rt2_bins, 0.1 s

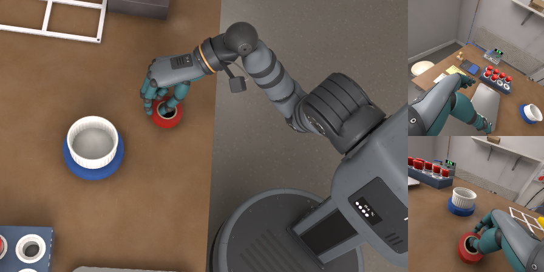R 224 -431 781, 40 11 -91, 75 -61 25, 1, tips 16 35 124, 16 57 125, 6 44 72, -10 40 64, -21 39 58. L 492 2 1005, -20 -78 -60, -97 8 23, 96, tips 15 12 123, 21 -106 124, 4 -106 125, -13 -107 122, -28 -104 102. Camera 588 -114 1759, -37 -20 -91, -74 65 16

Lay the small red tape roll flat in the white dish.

0 130 127 137 128 128 127 255 128 128 128 128 128 128 128 128 127 128 128 127 128 128 128 128 128 128 128 128 128 0 128 128 128 128 128 128 128 128 128 128 128 128 128 128 128
